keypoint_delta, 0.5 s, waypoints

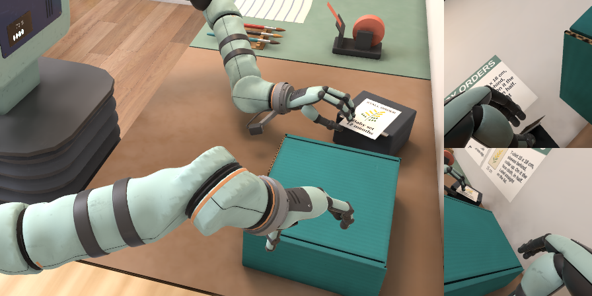R 111 498 438, 18 96 20, 93 -23 27, 81, tips 13 -11 103, 18 89 104, 3 90 105. L 233 563 771, 80 46 -40, -41 89 21, 21, tips 12 -22 104, 17 -56 105, 3 -56 105. Base. Camera 642, 0 63 78, 100 0 0

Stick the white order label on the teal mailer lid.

R497495509510500487490499513t500500500i499500500m500499501 L509500495499503502503495500t500500500i500500500m500500500 B501501500
